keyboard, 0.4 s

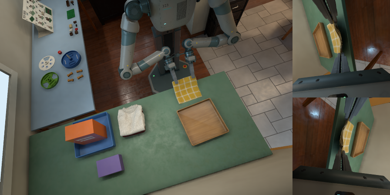R 55 1176 603, 27 66 -70, 24 -75 -62, 3. L 190 1177 644, 15 66 -74, -13 75 65, 3. Base. Camera 1244, -15 91 38, 99 16 0

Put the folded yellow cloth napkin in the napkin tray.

R> d2 r17 s9 i1 x3 L> r16 s9 i1 x3
